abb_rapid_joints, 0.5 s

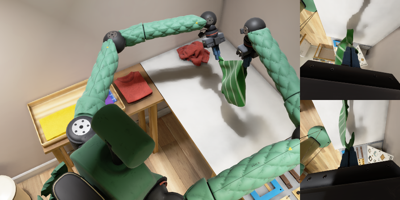R joints 109 28 -91 87 105 -103 -10, 822 -73 488, -3 -8 -100, 94 -35 0, 2. L joints 91 36 -85 76 -55 82 -71, 904 119 333, -22 -58 -79, 94 -35 0, 2. Torso joints 704. Base. Camera -187 -426 1620, 41 40 -82, 67 -74 -4
T_ROB_R: MoveAbsJ [109.3,28.4,-90.8,87.4,105.4,-103.3,-9.6], vmax, fine, tool0;
T_ROB_R: g_MoveTo 1.9;
T_ROB_L: MoveAbsJ [91.0,35.9,-85.5,76.0,-54.9,82.0,-71.3], vmax, fine, tool0;
T_ROB_L: g_MoveTo 1.8;
Set_torso [703.6];
Set_base [0.0,0.0,0.0];

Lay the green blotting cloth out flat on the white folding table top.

T_ROB_R: MoveAbsJ [116.9,22.6,-100.6,81.0,111.2,-105.2,-13.0], vmax, fine, tool0;
T_ROB_R: g_MoveTo 0.0;
T_ROB_L: MoveAbsJ [82.2,36.2,-80.1,76.4,-45.8,76.5,-76.0], vmax, fine, tool0;
T_ROB_L: g_MoveTo 0.0;
Set_torso [702.3];
